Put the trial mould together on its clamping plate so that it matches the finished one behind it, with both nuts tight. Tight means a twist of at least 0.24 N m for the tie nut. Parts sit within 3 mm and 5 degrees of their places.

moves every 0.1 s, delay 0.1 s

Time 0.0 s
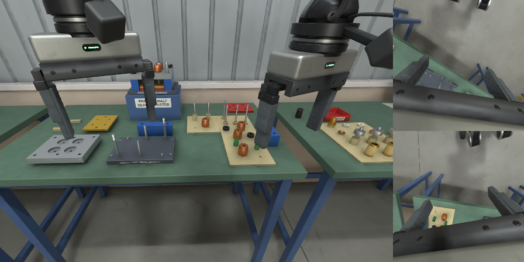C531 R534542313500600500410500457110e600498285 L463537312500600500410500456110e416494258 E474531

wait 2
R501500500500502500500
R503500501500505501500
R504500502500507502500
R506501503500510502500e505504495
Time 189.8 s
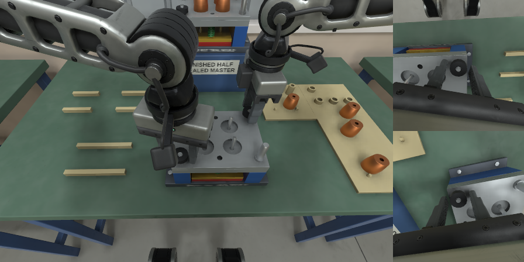C552 R528580324500600500505500400043e590508293 L488580295500600500403500525043e417512301 E500552

R500499500500488500500 L500500500500487500500e501495499
R500499500500465500500 L500500500500465500500
R500500500500450500500 L501500500500450500500
R500501500500445500500e502504500 L500500500500445500500e501492498
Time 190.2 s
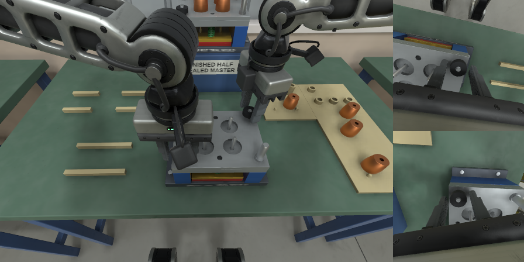C552 R527580324500600500548500412043e591510293 L488580295500600500402500481043e418510301 E500552

R500500500500444500500 L500500500500444500500
R500499500500444500500 L500500500500445499500
R500500500500445500500 L500500500500445500500e501491498
R500501500500445500500 L500500500500444500500
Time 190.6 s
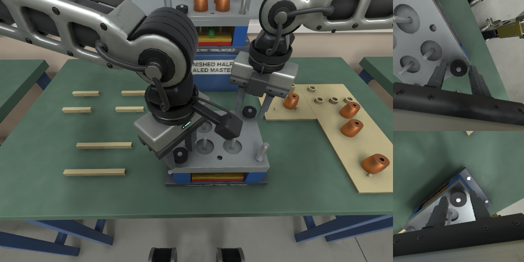C552 R528580324500600500597500477043e592512294 L488580295500600500449500414043e419507300 E500552

R500500500500444500500 L501500500500444500500
R500500500500444500500e501503500 L500500500500444500500e502492498
R500500501500445500500 L500499500500445500500
R500500500500445500500 L500500500500445500500e503488496
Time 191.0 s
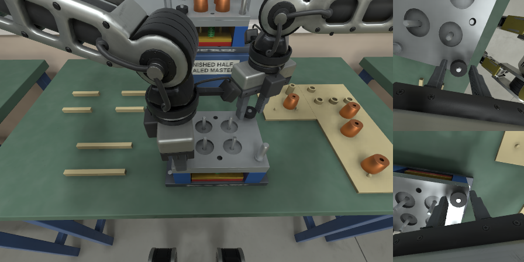C552 R528580324500600500582500557043e592514294 L488580295500600500530500405043e420503299 E500552

R500500500500444500500 L500500500500444500500
R500500500500444500500 L500500500500444500500
R500500500500445500500e501502500 L500500500500445500500
R500500500500445500500 L499500500500445500500
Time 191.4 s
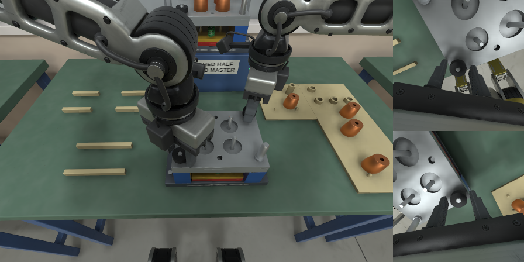C552 R527580324500600500512500599043e592516294 L488580295500600500591500459043e421498298 E500552

R500500500500444500500 L500500500500444500500
R500500500500444500500 L500500500500444500500e507486495
R500500500500457500500 L500500500500457500500
R500500500500480500500 L500500499500480500500
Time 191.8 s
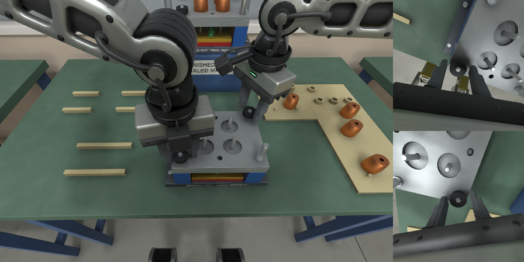C552 R527580324500600500439500580043e593518294 L488580295500600500594500534043e423493296 E500552

R500500500500495500460 L500500500500495500460
R500500500500500500460 L500500501500500500460
R500500500500500500463 L500500500500501500466
hold
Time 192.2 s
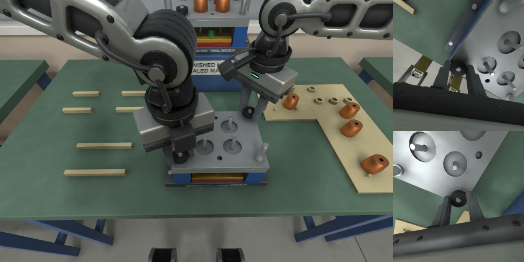C552 R528580324500600500436500577030e593518294 L488580295500600500592500538031e423493296 E500552

R500500500500513500500 L500500500500513500500
R500500500500535500500e500495499 L500500500500535500500
R500500500500550500500 L500500500500550500500
R500500500500555500500 L500500500500554500500
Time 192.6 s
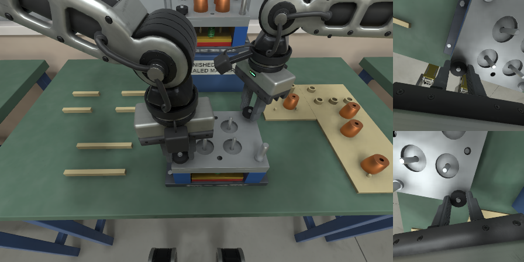C552 R528580324500600500475500597030e592516294 L488580295500600500600500494031e422496297 E500552

R500500500500556501500 L500500500500555500500e496510504
R500500500500556500500 L500500500500556500500
R500500500500556500500e500495499 L501500500500556500500
R500500500500556500500 L501500500500556500500
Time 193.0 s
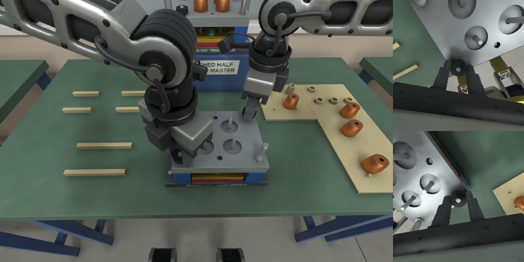C552 R528580324500600500556500583030e592515294 L488580295500600500562500422031e420501299 E500552

R500500500500555500500 L501500500500556500500e497509503
R500500500500555500500 L501500500500555500500
R500500500500556500500e499493499 L501500500500555500500
R500500500500556500500 L501500500500556499500
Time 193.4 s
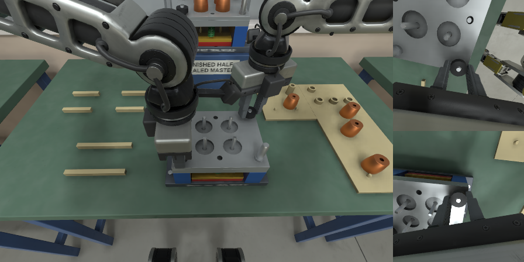C552 R528580324500600500599500513030e592513294 L488580295500600500484500401031e419506300 E500552

R500500500500555500500 L501500500500556499500e498506501
R500500500500555500500 L501500500500556500500
R500500500500556500500 L501500500500556500500
R500500500500556500500e499493499 L501500500500555499500
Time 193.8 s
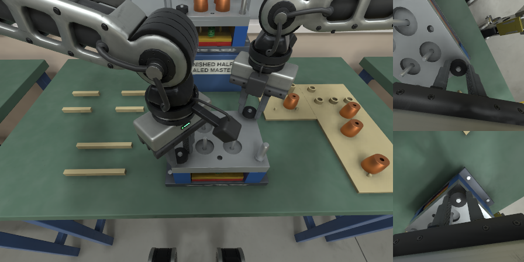C552 R528580324500600500576500435030e591511293 L488580295500600500415500447031e418509301 E500552

R500500500500556500500 L500500500500555500500
R500500500500556500500 L500500500500556500500
R500500500500543500500 L500500500500543500500e499505501
R500500500500520500500 L500500500500521500500
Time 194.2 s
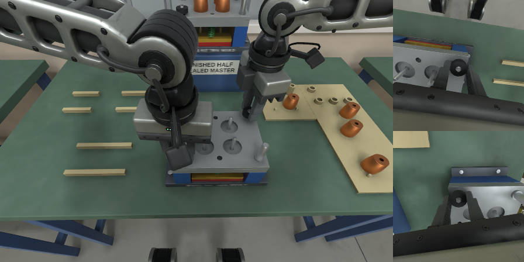C552 R528580324500600500509500400030e591509293 L488580295500600500402500520031e418512301 E500552

R500500500500505500500
hold
hold
R500500500500500500513 L500500500500500500512
hold
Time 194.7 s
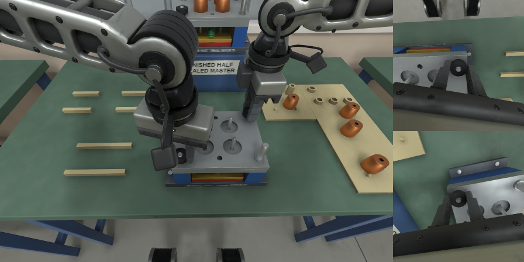C552 R528580324500600500505500400030e590509293 L488580295500600500403500525031e417512301 E500552

hold
hold
R500500500500487500500 L500500499500487500500
R500500500500465500500 L500500499500465500500e501495499
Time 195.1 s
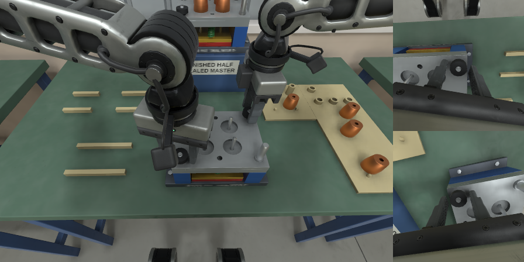C552 R527580324500600500507500400043e591509293 L488580295500600500403500523043e418512301 E500552

R500500500500450500500 L500500500500450500500
R500500500500445500500e501503500 L500500500500445500500e501492498
R500500500500445500500 L500500500500444500500
R500500500500445500500 L500500500500445500500
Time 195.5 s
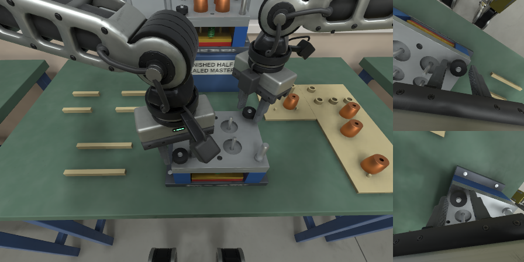C552 R527580324500600500573500431043e591511294 L488580295500600500413500451043e418509301 E500552

R500500500500444500500 L500500501500445499500e501490497
R500500500500444500500 L500500500500444500500
R500500500500445500500 L500500499500444500500
R500501500500445500500e501503500 L500500500500444500500
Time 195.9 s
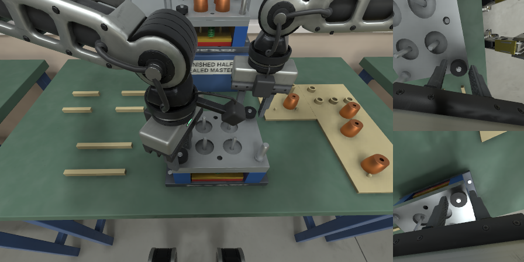C552 R528580324500600500600500508043e592514294 L488580295500600500478500402043e419505300 E500552

R500500500500444500500 L500500500500445500500
R500499500500444501500 L500499500500445500500e503489497
R500500500500445501500 L500500500500444500500
R500501500500445500500 L500500500500444500500
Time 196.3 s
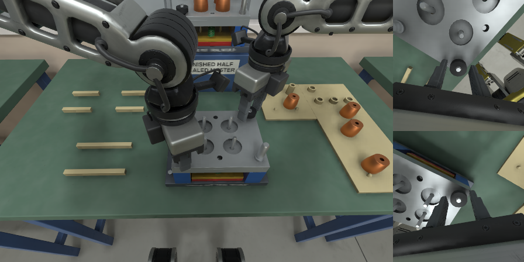C552 R528580324500600500560500580043e592515294 L488580295500600500558500419043e420501299 E500552

R500500500500444500500 L500500500500445500500
R500500500500444500500e500501500 L500500500500445500500e505487495
R501500500500445500500 L500500500500444500500
R500500500500445500500 L500499500500444500500
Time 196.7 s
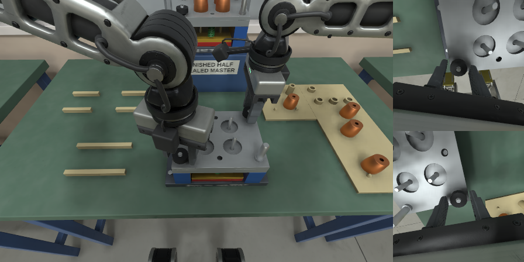C552 R528580324500600500481500598043e592517294 L488580295500600500599500489043e422496297 E500552

R500500500500457500500 L500500500500457500500
R500500500500479500500 L500500500500480500500
R500500500500495500460 L500500500500495500460
R500500500500500500460 L500500500500500500460
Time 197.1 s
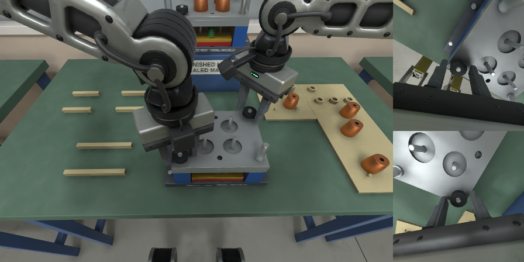C552 R528580324500600500436500577043e593518294 L488580295500600500592500538043e423494296 E500552

R500500500500500500463 L500500500500501500460
R500500500
R500500500500513500500 L500500500500513500500
R500500500500535500500e500494499 L500500500500535500500
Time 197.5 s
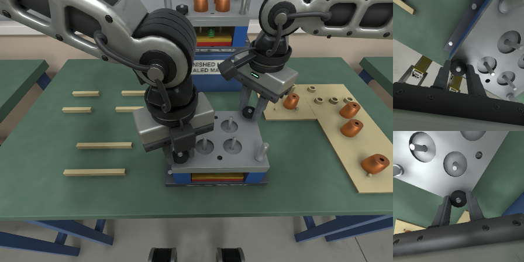C552 R528580324500600500438500578030e593518294 L488580295500600500593500536031e423494296 E500552

R500500500500550500500 L500500500500550500500
R500500500500555500500 L500500500500555500500e497509504
R500500500500556500500 L500500500500555500500
R500500500500556500500 L500500500500555500500
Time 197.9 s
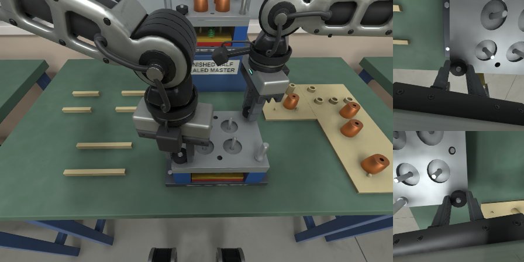C552 R528581324500600500507500600030e592516294 L488580295500600500593500463031e421499298 E500552

R500500500500555500500 L500500500500556500500
R500500500500555500500 L501500500500556500500
R500500500500556500500e499494499 L501500500500555500500e498509503
R500500500500556500500 L501500500500555500500
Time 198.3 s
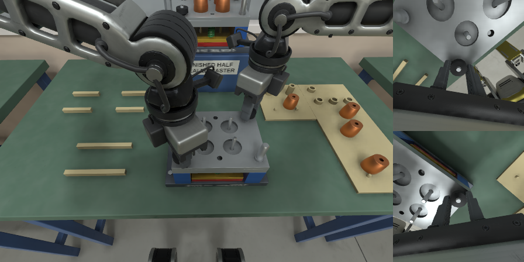C552 R528581324500600500579500562030e592514294 L488580295500600500535500406031e419504300 E500552

R500500500500556500500 L501500500500556500500e498507502
R500500500500556500500 L501500500500556499500
R500500500500555500500 L501500500500556499500
R500500500500555500500e498493499 L501500500500556500500e498506502
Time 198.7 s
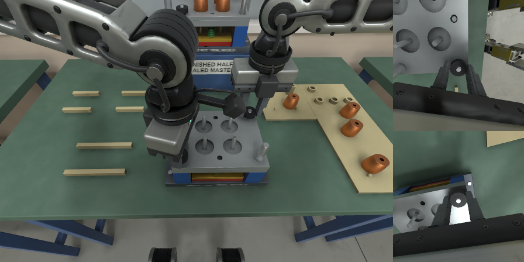C552 R528580324500600500598500482030e592513294 L488580295500600500453500412031e418508300 E500552

R500500500500556500500 L501500500500556500500
R500500500500556500500 L501500500500555499500
R500500500500555500500 L501500500500555499500e498506501
R500500500500555500500 L500500500500556500500
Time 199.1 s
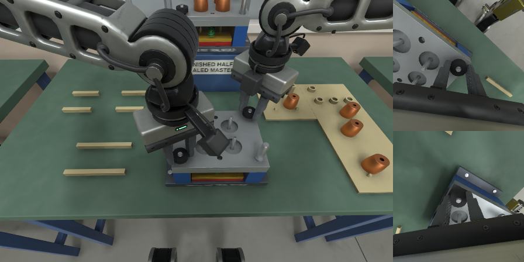C552 R528580324500600500552500415030e591510293 L488580295500600500403500475031e418510301 E500552

R500500500500543500500 L500500500500543500500
R500500500500521500500 L500500500500521500500
R500500500500506500500
hold
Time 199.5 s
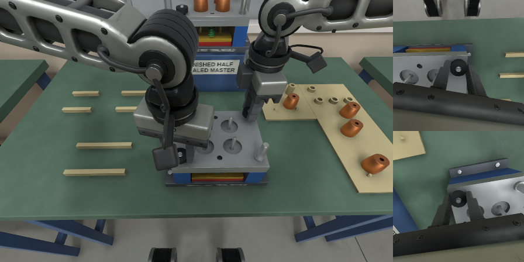C552 R528580324500600500505500400030e591509293 L488580295500600500403500525031e418512301 E500552

hold
R500500500500500500513 L500500500500500500512
hold
hold
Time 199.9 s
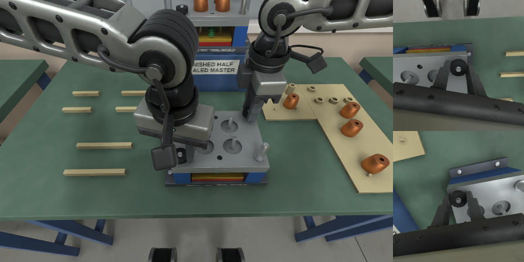C552 R528580324500600500504500400043e591509293 L488580295500600500403500526042e418512301 E500552

hold
R500500500500487500500e499498500 L500500499500487500500
R500500500500465500500 L500500499500465500500
R500500500500450500500 L500500500500450500500e501494499
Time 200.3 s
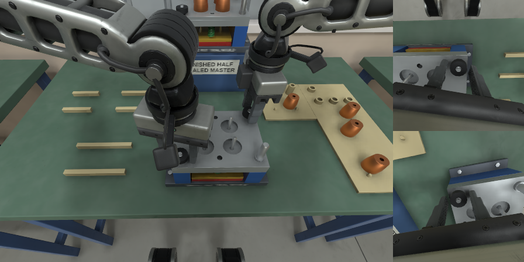C552 R527580324500600500520500402043e591509293 L488580295500600500401500511043e418511301 E500552

R500500500500445500500 L500500500500445500500
R500500500500444500500 L500500500500444500500e501491498
R500500500500444500500 L500500500500444500500
R500500500500444500500 L500500500500445500500
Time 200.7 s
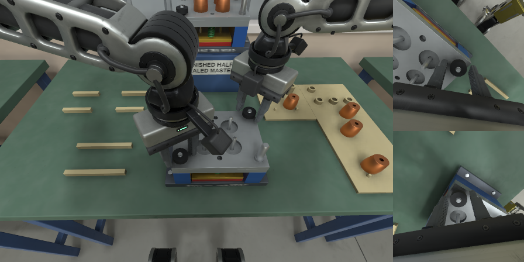C552 R528581324500600500585500448043e592512294 L488581295500600500425500434043e418508301 E500552

R500500500500445500500e501503500 L500500500500445500500e501492498
R500500500500445500500 L500500500500444500500
R500500500500444500500 L500500500500444500500
R500500500500444500500 L500500500500445500500e502489497
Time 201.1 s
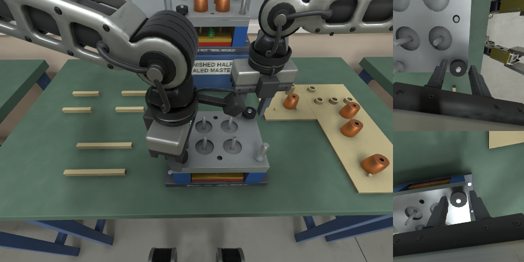C552 R528581324500600500596500529043e592514294 L488580295500600500499500400043e419505300 E500552

R500500500500445500500 L500500500500445500500
R500500500500445500500 L500500500501444500500
R500500500500444500500e501503500 L500500500500444500500
R500500500500444500500 L500500500500445500500
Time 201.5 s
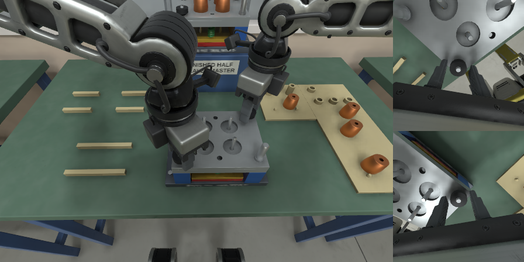C552 R527581324500600500542500591043e592516294 L488581295500600500574500433043e420501298 E500552

R500500500500445500500 L500500501500445500500e505487495
R500500500500445500500 L500500500500444500500
R500500500500444500500e500500500 L500499500500444500500
R500500500500457500500 L500499500500457500500
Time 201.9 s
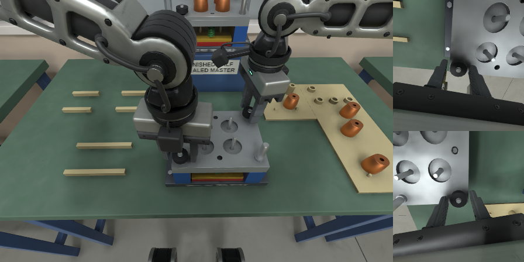C552 R527580324500600500460500592043e592517294 L488580295500600500599500511043e422495296 E500552

R500500500500480500500 L500500500500480500500
R500500500500495500460 L500500500500495500460
R500500500500500500460 L500500500500500500460
R500500500500500500460 L500500500500500500469
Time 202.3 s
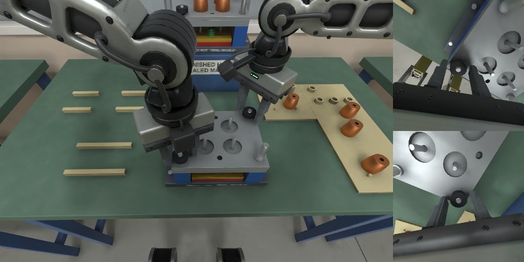C552 R527580324500600500436500577030e592517294 L488580295500600500592500538031e423494296 E500552

hold
R500500500500513500500 L500500500500513500500
R500500500500535500500 L500500500500535500500
R500500500500550500500 L500500500500550500500
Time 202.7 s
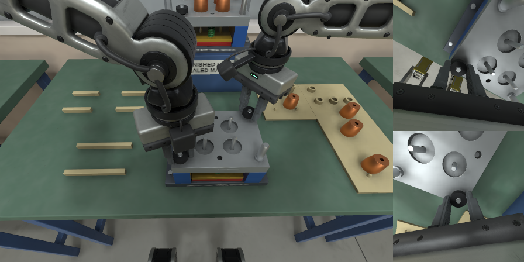C552 R527580324500600500448500585030e592517294 L488580295500600500597500524031e422496297 E500552

R500500500500555500500 L500500500500555500500
R500500500500556500500e500495499 L500500500500556500500e497508503
R500500500500556500500 L500500500500556500500
R500500500500555500500 L500500500500556500500
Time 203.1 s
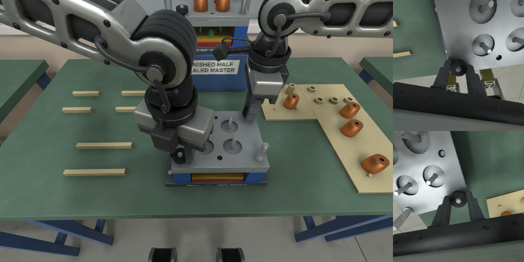C552 R527581324500600500528500596030e592516294 L488580295500600500583500445031e420500298 E500552

R500500500500555500500e500495499 L500500500500555500500
R500500500500556500500 L500500500500555500500
R500500500500556500500 L500500500500556500500
R500500500500556500500 L500500500500556500500e498507502
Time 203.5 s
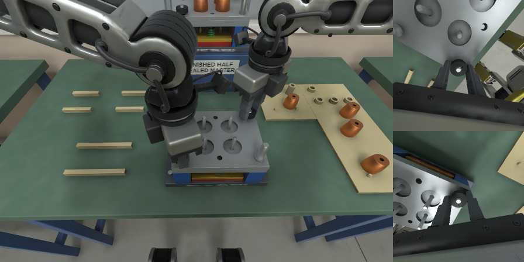C552 R528581324500600500590500543030e592514294 L488580295500600500515500401031e419505300 E500552

R500500500500555500500 L500500500500556500500
R500500500500555500500e499493499 L500500500500556500500
R500500500500556500500 L500500500500555500500
R500500500500556500500 L500500500500555500500
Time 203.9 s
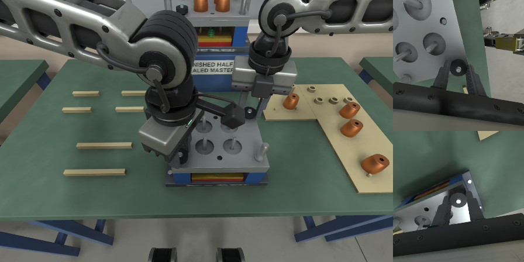C552 R528581324500600500593500462030e591512294 L488581295500600500436500423031e418509301 E500552

R500500500500556500500 L500500500500556500500e499505501
R500500500500556500500 L500500500500556500500
R500500500500555500500e497491499 L500500500500556500500
R500500500500543500500 L500500500500543500500
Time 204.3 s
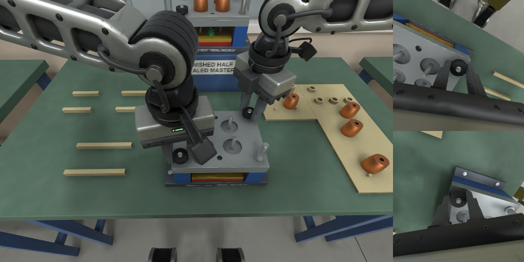C552 R528581324500600500533500406030e591509293 L488581295500600500400500497031e418512301 E500552

R500500500500521500500 L500500500500520500500
L500500500500505500500
hold
hold
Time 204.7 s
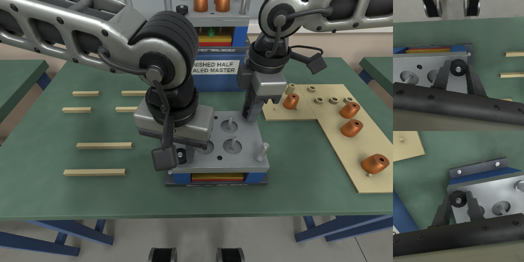C552 R528581324500600500505500400030e590508293 L488581295500600500403500525031e418512302 E500552

R500500500500500500513 L500500500500500500512
hold
hold
hold
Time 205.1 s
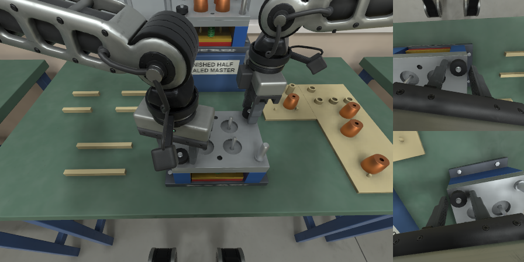C552 R528581324500600500505500400043e590509293 L488581295500600500403500525043e418512302 E500552

R500500500500487500500 L500500500500487500500
R500500500500465500500 L500500500500465500500
R500500500500450500500 L500500500500450500500e501491498
R500500500500445500500 L500500500500445500500
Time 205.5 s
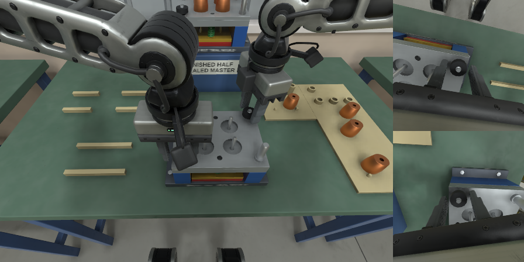C552 R528581324500600500548500412043e591510293 L488581295500600500402500481043e418511301 E500552

R500500500500444500500 L500500500500444500500
R500501500500445500500 L500500500500445499500
R499500500500445500500e501502500 L500500500500445499500e501491498
R500500500500444500500 L500500500500444500500
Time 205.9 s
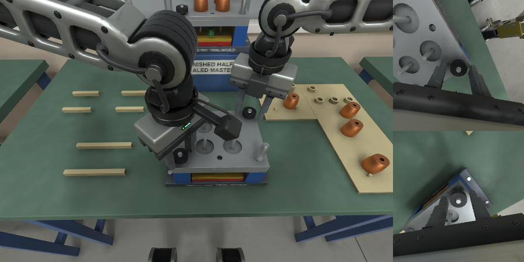C552 R528581324500600500597500477043e592513294 L488581295500600500449500414043e418508300 E500552

R500500500500444500500 L501500500500444500500
R500500500500445500500 L500500500500445500500
R500500500501445500500 L500500500500445500500e503490497
R500500500500444500500e501503500 L500500500500444500500
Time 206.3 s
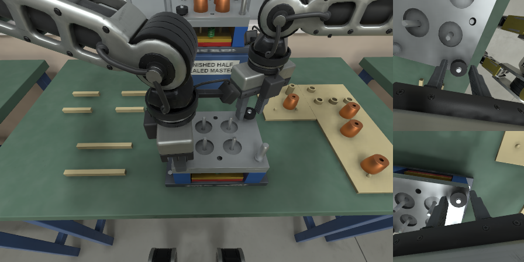C552 R528581324500600500582500557043e592515294 L488581295500600500530500405043e419504300 E500552

R500500500500444500500 L500499500500444500500
R500500500500445500500 L500500500500445500500
R500500500500445500500e501503500 L500500500500445500500
R500500500500444500500 L500500500500444500500e504488496
